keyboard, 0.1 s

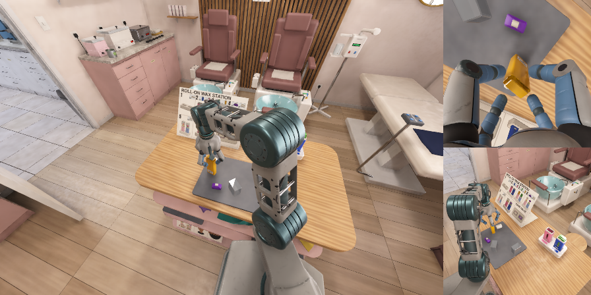R -52 574 458, 4 100 6, -84 0 54, 57, tips 0 -38 158, 38 0 157, 0 38 158, -38 0 157. Base. Camera 1566, 0 74 67, 100 0 0

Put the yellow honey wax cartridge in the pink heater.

> x16 thumb 0 12 0 index -11 0 0 middle 0 -12 0 ring 12 0 0
